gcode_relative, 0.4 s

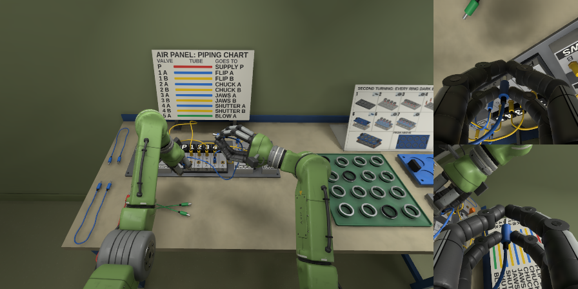R 562 -15 306, 48 88 -4, 36 -16 92, 0, tips 19 -7 146, 18 6 146, -18 12 147, -18 -12 147. L 591 133 130, 19 -17 -97, 65 76 -1, 0, tips 18 6 146, 18 -6 146, -18 -14 147, -18 10 147. Base. Head 0 46. Camera 114 0 742, 70 0 -72, 0 -100 0

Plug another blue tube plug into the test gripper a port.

T1 G91 G1 X-1.2 Y-2.5 Z-17.3 A-12.1 B-8.8 C-0.8 S0.0
T2 G91 G1 X16.3 Y30.1 Z12.7 A0.7 B-0.3 C1.3 S0.0
